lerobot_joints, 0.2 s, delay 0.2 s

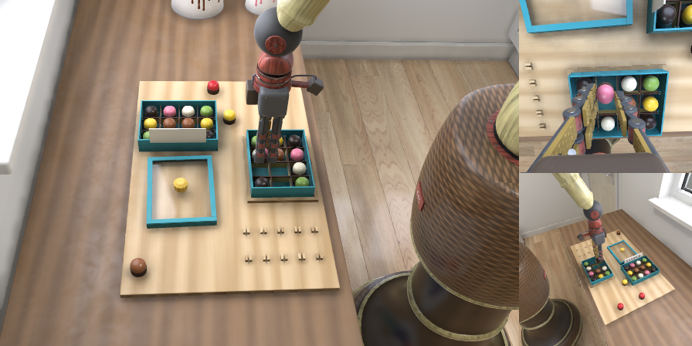R joints 5 18 34 101 0 27 -12, 531 -44 880, 0 0 -100, 11 -99 0, 27. Torso joints 259. Base. Camera 572 798 1722, -3 -68 -74, -100 -3 7
{"j1.pos": 5.1, "j2.pos": 18.1, "j3.pos": 34.0, "j4.pos": 100.6, "j5.pos": 0.4, "j6.pos": 26.9, "j7.pos": -12.0, "grip.pos": 20, "t1.pos": 259.3, "forward.pos": 0.0, "left.pos": 0.0, "turn_left.pos": 0.0}

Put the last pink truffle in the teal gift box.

{"j1.pos": 5.3, "j2.pos": 18.8, "j3.pos": 34.5, "j4.pos": 100.4, "j5.pos": -0.4, "j6.pos": 25.9, "j7.pos": -11.5, "grip.pos": 19, "t1.pos": 259.3, "forward.pos": 0.1, "left.pos": -0.2, "turn_left.pos": 0.0}
